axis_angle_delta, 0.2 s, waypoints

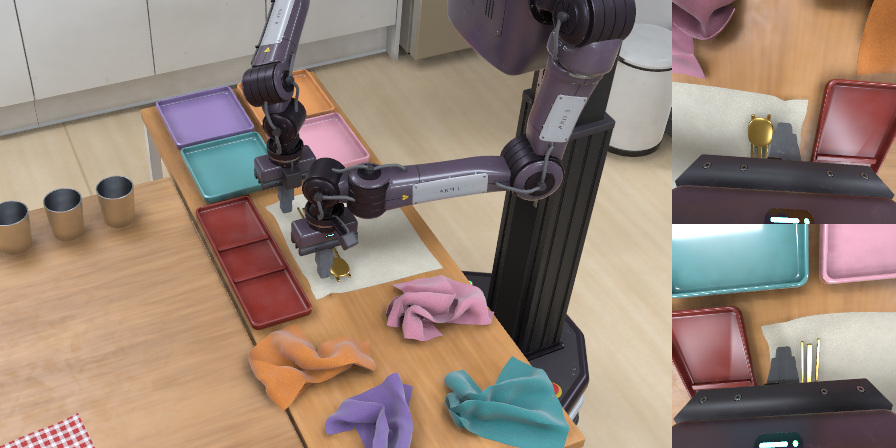R 451 -103 27, -1 0 -100, -100 2 1, 0. L 457 91 27, -1 0 -100, 100 -2 -1, 0. Base. Camera 1023 1300 1339, -33 -67 -67, -91 42 3

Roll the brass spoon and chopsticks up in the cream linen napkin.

right position: 0.1 -0.6 0.0; rotation: -0.97 0.24 0.08 0.2; gripper: 4.0
left position: 0.2 0.8 0.1; rotation: 0.01 0.06 1.00 0.4; gripper: 4.0
base: 0.0 0.0 0.0
